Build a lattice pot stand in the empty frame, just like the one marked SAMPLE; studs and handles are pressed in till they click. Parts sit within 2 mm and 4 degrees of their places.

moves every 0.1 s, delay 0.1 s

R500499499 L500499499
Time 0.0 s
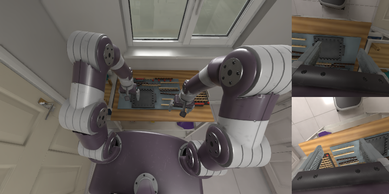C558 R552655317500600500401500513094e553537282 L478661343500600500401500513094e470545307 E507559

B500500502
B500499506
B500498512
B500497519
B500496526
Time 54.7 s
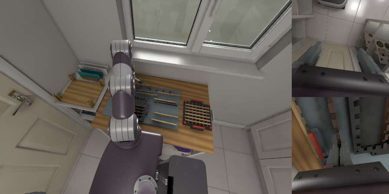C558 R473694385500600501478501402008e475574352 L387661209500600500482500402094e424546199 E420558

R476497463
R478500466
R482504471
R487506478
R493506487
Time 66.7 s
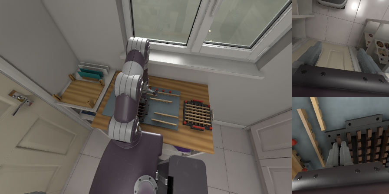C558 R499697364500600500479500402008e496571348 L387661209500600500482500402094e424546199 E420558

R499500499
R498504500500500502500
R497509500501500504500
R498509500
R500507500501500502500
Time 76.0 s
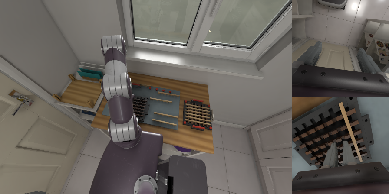C558 R477694353500600499415501553018e478567346 L387662210500600500482500402094e424546199 E420558

R549499512501533500500
R548502511501533500500
R547503510500533499500
R548504511500533499500
R549504511500533499500
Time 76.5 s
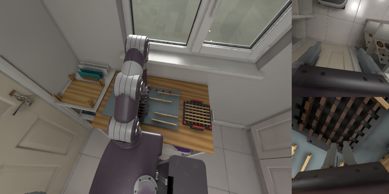C558 R502695360499600499461500592018e499569347 L387661210500600500482500402094e424546199 E420558

R550503513500533499500
R549504513500532499500
R543505511501528499500
R534506508501523499500
R522505506500516499500
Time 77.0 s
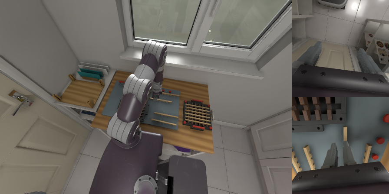C558 R525697366499600500513500599018e514575344 L387661209500600500482500402094e424546199 E420558

R512504503500509499500
R505502501
hold
hold
hold
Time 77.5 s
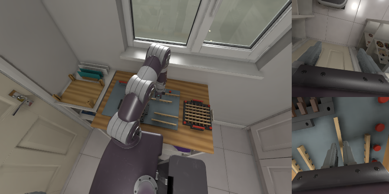C558 R528699367500600500521500598018e516577345 L387661209500600500482500402094e424546199 E420558

hold
R499499500
hold
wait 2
R500506499
R500512499
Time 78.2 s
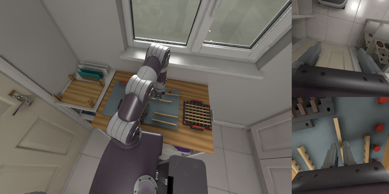C558 R528699368500600500521500598018e516578345 L387661209500600500482500402094e424546199 E420558

R500511499
R500505500500500500482
hold
hold
hold
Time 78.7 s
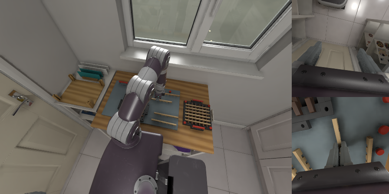C558 R528703368500600499521501598008e517580346 L387661209500600500482500402094e424546199 E420558

R500497499
R500487499
R498478498500498500500
R486479494500490500500
R471484490500480500500
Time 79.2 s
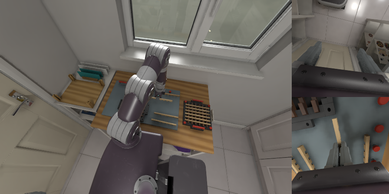C558 R526696367500600500515500599008e514574344 L387661209500600500482500402094e424546199 E420558

R458489486500470500500
R450492483500464500500
R447494481500461501500
R447496481499461501500
R448498481499461501500
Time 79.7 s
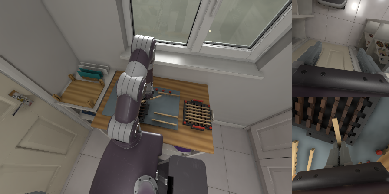C558 R501693359500600500453500588008e498567345 L387661210500600500482500402094e424546199 E420558

R447500481500461500500
R447503480500461500500
R450504481500462500500
R456505482499466500500
R464506486500473500500
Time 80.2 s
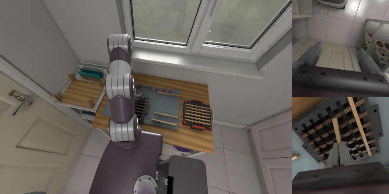C558 R475694349501600500408501538008e475567346 L387662210500600500482500402094e425546199 E420558

R477506490500482501500
R489504494500490501500
R497502497
hold
hold
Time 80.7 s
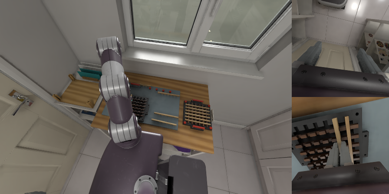C558 R468696347500600500402500521008e468569346 L387662210500600500482500402094e424546199 E420558

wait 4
R501499499
hold
hold
R501502501501499500500
R502506503503499500500
R501507502
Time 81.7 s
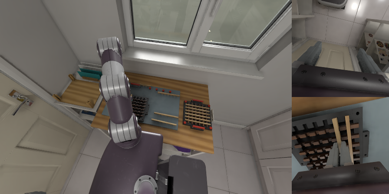C558 R468698348500600502402500520008e468571347 L387662210500600500482500402094e424546199 E420558

R500505500
R500503496
R500501495
R500502496499500500500
R501503498498500500500
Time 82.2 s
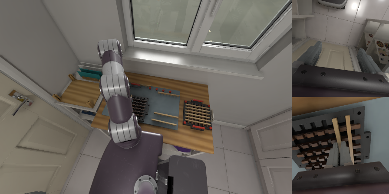C558 R468700347500600502402500521008e468573347 L387662210500600500482500402094e424546199 E420558

R501502499
R501501500
hold
R501499500500500500500
hold
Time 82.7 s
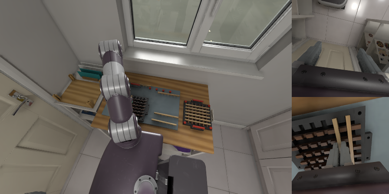C558 R468701347500600500402500521008e468574348 L387662210500600500482500402094e424546199 E420558

hold
R500499499500500500515
R500499499500500500510
hold
R501499499
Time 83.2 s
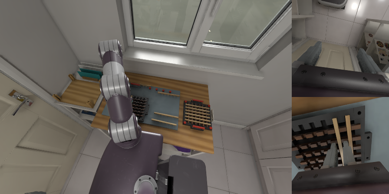C558 R468701347500600500402500521018e468574348 L387662210500600500482500402094e424546199 E420558

R501497499
R501492499
R502487501500499500500
R506486511500491500500
R512489522500482500500
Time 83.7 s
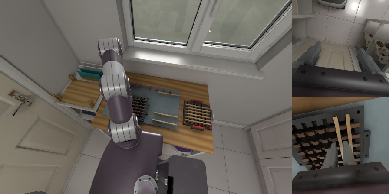C558 R469697349500600500401500516018e470570346 L387662210500600500482500402094e425546199 E420558

R517492534500475500500
R520495540500470500500
R522496542500468500500
R523497543500467500500
R524498542501467500500
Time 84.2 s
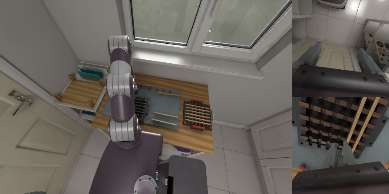C558 R479694370500600499407499463018e480570349 L387661210500600500482500402094e424546199 E420558

R524499541501467500500
R523500541501467499500
R523500541501468499500
R522500542501468500500
R521500542501468500500
